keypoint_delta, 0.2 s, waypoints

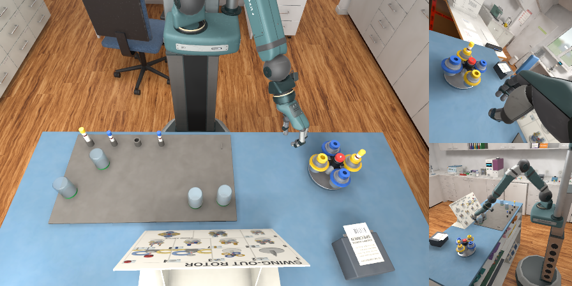R 280 670 490, 3 100 -4, 56 -6 -83, 30, tips 15 24 124, 21 69 126, 4 70 125. Base. Camera 862, 3 83 56, 100 -4 0

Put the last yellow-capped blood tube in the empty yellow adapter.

R446503502501500504495501500t500499500i500501500m500500500 B500500500
